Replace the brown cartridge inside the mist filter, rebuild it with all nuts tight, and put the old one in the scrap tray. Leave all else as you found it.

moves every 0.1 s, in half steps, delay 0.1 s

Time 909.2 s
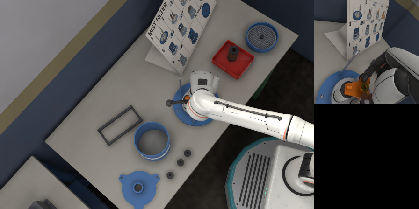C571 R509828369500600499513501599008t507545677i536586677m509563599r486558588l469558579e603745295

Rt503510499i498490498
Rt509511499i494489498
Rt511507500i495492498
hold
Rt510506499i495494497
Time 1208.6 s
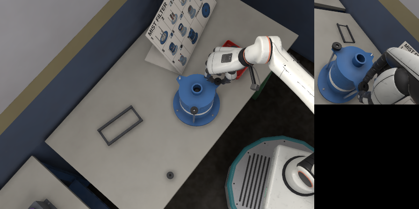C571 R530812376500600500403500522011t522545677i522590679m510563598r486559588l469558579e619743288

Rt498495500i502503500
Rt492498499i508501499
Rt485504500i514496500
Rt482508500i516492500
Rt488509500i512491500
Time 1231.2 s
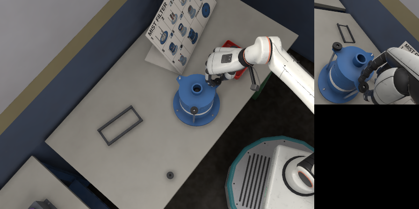C571 R530812376500600500403500522001t506551676i536584679m510563598r486559588l469558579e619743288

Rt513502498i491495497
Rt514504499i491494498
Rt514505499i492493498
Rt514506499i494492498
Rt511507498
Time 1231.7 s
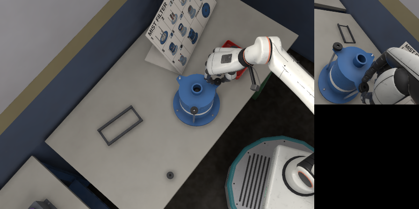C571 R530812376500600500402500522009t514546676i524589679m510563598r486559588l469558579e619743288

Rt508502499i499495498
Rt507496500i499502499
Rt507494501i499504500
hold
Rt501497500
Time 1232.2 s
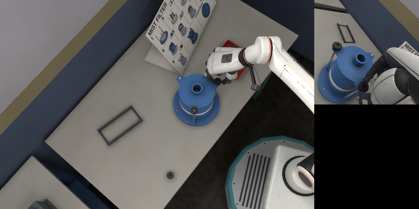C571 R530812376500600500403500522016t522540676i522592679m510563598r486559588l469558579e619743288

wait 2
Rm500500501
Ri500501500m499499504r500500503l500499502
Rt499500500m499498506r500498505
Ri499501499m499498506r500498505l500499502
Rt499498501i499504499m500500503r500499502l500500502
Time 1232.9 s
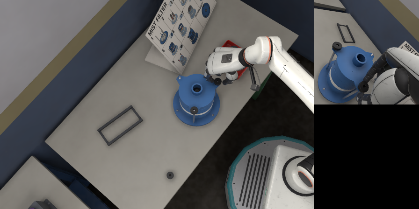C571 R530812376500600500403500522017t521539676i522593678m509561604r486557593l469557581e619743288

Rm500501502r500500501l500500502
R500500500i500502500l500499502
hold
R501500498l501499501
R502502499l501499501
hold
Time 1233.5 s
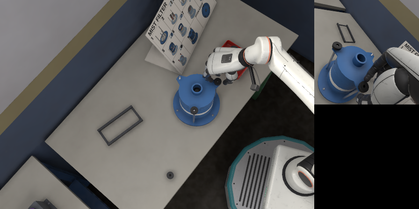C571 R530812376500600500403500522021t521537677i522596678m509562606r486557594l470556584e619743288

R500500500
hold
Ri499500500
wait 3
Rt500503500
Rt500507499i500496500
hold
Rt500505500i500495500
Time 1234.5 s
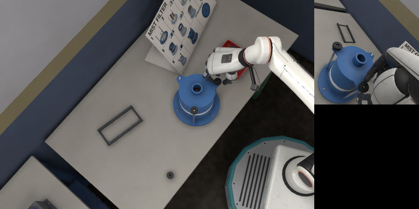C571 R530812376500600500403500522016t521541677i521594678m509562606r486557594l470556584e619743288

R502500499t500503500i500495500
Rt500498500i500495500
Rt500501500i500498500
Rt501505499i501494498m500500498r500500499l500500499
Rt501510498i501491497m500499495r500500496l501500496
R500502500t501511497i502489497l501501496
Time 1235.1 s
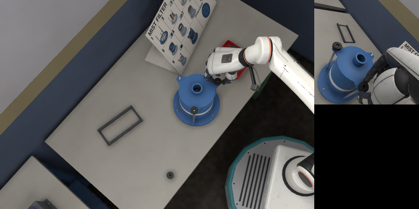C571 R530812376500600500403500522011t521544677i521591678m509562605r486557593l470556584e619743288

Rm500500495r500500496l501501496
R501502498i502489497m500500495r500500496l501501496
Rr500500496
Rm500500496r500501496l500501497
Rm500500496r500501496l500501497
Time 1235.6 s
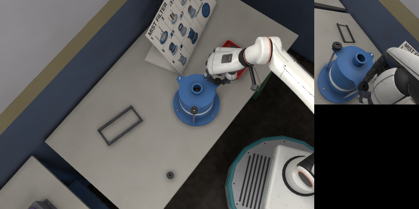C571 R530812376500600500403500523010t521545676i522590678m509562597r486557586l470557577e619743288

hold
Rm500500496r500501496l500501497
Rm500500496
hold
Rm500502498r499502498l500501499
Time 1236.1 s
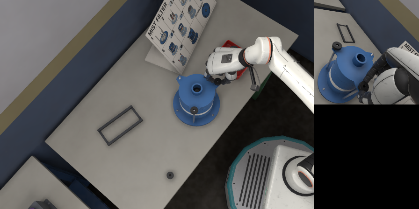C571 R530812376500600500403500523010t521545676i522590678m510562591r486558581l469559573e619743288

hold
hold
R501504498
hold
R502502499
R502502499500500500500
hold
hold
R500502500
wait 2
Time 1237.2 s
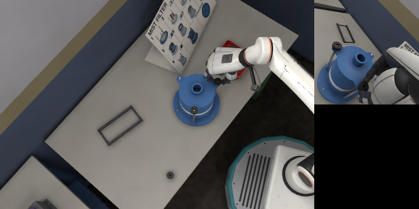C571 R530812376500600500403500523011t521545676i522590678m510564589r486560580l469560572e619743287

hold
R501504498
hold
R501502498
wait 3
R500502500500504500500
R501502498500514500500
R501502498500524500500
R500504500500530500500
R502502501501532498500
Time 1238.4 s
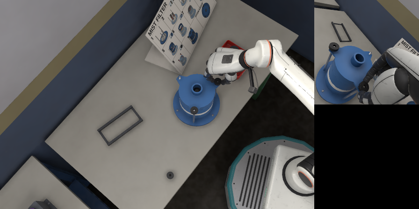C571 R530813376499600500406499535011t520545676i522589678m510564589r486560580l469560572e622743284

R502502501501532498500
R500500500500492500500t505511498m500500499r500502499
hold
Rt507511498
hold
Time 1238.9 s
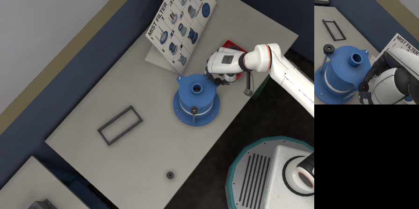C571 R530812376500600499408500540011t519545676i523589678m510564589r486561579l469560572e622743284

hold
R500500500500500500500t503507498i500494498
Rt501502500i500499500
Rt500499500i500501500
Rt500499500i500502500
Rt500498500i500502500
Rt500498500i500503500
Rt500496500i500504500
Rt500497500i500505500
hold
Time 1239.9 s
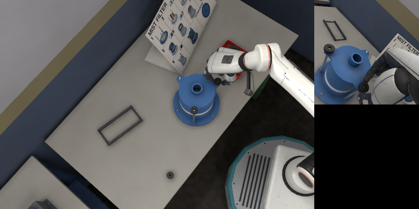C571 R530813376500600499408500540018t519540677i522593677m510564589r486561579l469560572e622743284

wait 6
Ri500500501
hold
hold
hold
R501500498i500499500
R501498498
hold
Rt501500500m500500501r500500501l500500501
Rt501499500m500498507r500498506l501497504
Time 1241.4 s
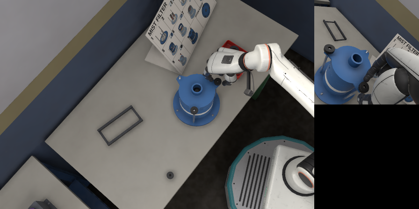C571 R530812376500600500408500540019t519539677i522595678m510564589r486561579l469560572e622743284

Rt502499500i499500500m500497510r500498505l500498504
Rm499497511r500497509l501497507
Ri499501500m499500508r500500505l501499504
R502498501500498500500m499501506r500501505l501500502
Rm500500503r500500503l500500502
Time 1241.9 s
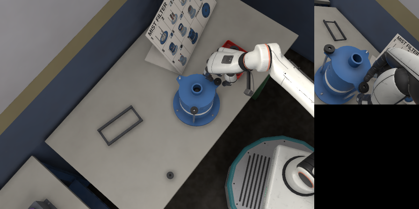C571 R530812376500600499408500540019t521538677i522596678m509561601r486559589l470556580e622743284

R502500501500498500500m500501503r500500503
Rr500499502l500500502
Rr500499502l501500502
Rl501500502
R502498501r500499502
Rl500499502
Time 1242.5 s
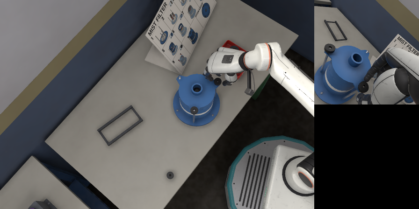C571 R530812376500600500408500538020t521538677i522596678m509562605r486558593l470556583e622743284

hold
hold
Rt501505500i500494500
hold
Ri500494500
Rt500504500
